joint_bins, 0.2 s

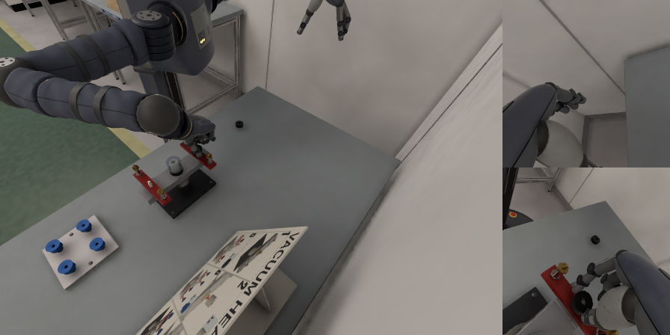R joints 85 116 -84 117 129 -85 -84, 253 -441 120, 1 0 -100, 11 99 0, 4, tips 1 34 125, 28 60 126, 6 45 69, -10 42 62, -21 41 56. L joints 111 4 -79 85 -107 98 -102, 523 -84 313, 0 0 -100, -100 0 0, 96, tips 15 12 123, 21 -106 124, 4 -106 125, -13 -107 122, -28 -104 102. Torso joints 622. Base. Camera 487 -830 587, -12 61 -78, 97 23 3

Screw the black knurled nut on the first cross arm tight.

128 128 128 128 128 128 128 0 130 128 127 127 130 128 128 128 128 128 128 128 128 128 128 128 128 128 128 128 128 128 255 128 128 128 128 128 128 128 128 128 128 128 128 128 128 128 128 128 128 128
